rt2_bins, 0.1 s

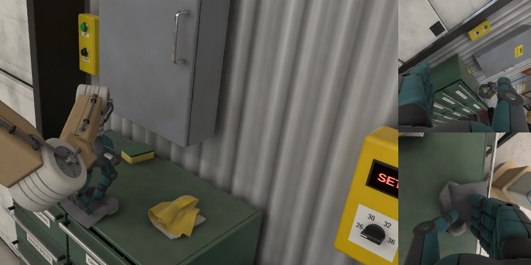R 432 -468 32, -5 4 -100, -70 71 7, 30, tips 0 -30 180, 43 27 184, 14 27 184, -14 27 184, -43 27 184. L 646 133 100, 42 -91 -3, -44 -23 87, 156, tips 0 96 180, 43 -93 184, 14 -93 184, -14 -93 184, -43 -93 184. Camera -474 -667 634, 91 -8 -40, -4 -99 9

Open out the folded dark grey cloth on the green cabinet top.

0 127 130 128 128 128 128 206 128 128 128 128 128 128 128 128 128 128 128 128 128 128 128 128 128 128 128 128 128 0 128 128 128 128 128 128 128 128 128 128 128 128 128 128 128
